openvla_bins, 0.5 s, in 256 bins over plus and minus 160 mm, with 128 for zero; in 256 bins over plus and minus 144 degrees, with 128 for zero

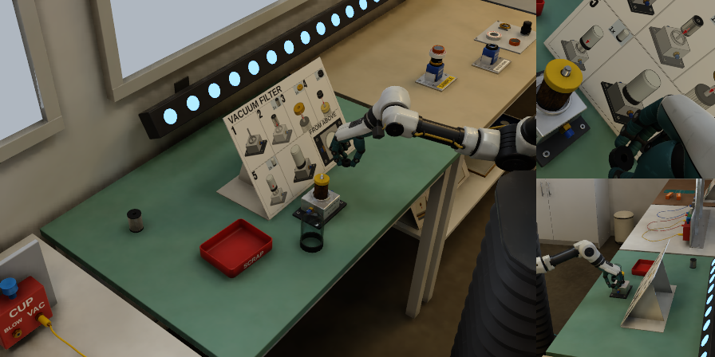R 214 -47 1763, 0 78 62, -95 -20 25, 19, tips 14 30 124, 22 65 125, 4 64 125, -13 58 122, -28 61 109. Base. Camera 1161, 0 -78 -62

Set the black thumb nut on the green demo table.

131 171 165 128 129 129 11 129 124 129 128 130 129 128 129 129 128 128 128 128 128 128 128 128 128
